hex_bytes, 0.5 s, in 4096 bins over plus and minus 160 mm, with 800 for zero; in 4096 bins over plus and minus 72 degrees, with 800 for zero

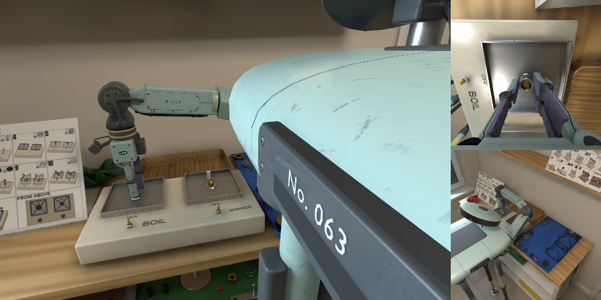R -262 344 576, 0 100 0, -20 0 98, 25. Base. Camera 443, -1 39 92, 100 4 0

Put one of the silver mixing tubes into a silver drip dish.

7FE802805800800800A9B800800800
